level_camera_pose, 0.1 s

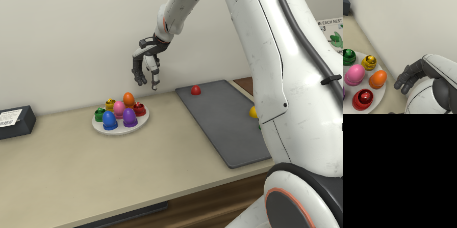R -119 391 841, -1 100 1, -70 -1 71, 55, tips 21 28 177, 34 105 178, 9 105 178, -14 56 90, -30 56 83. Base. Camera 521, -3 55 84, 100 6 0
R470598460499600501430499571055t500500500i500500500m500500500r500500500l500500500 B500500500

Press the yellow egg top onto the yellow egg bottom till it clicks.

R484598457500600500433500574056i500499500r500501502l500500501
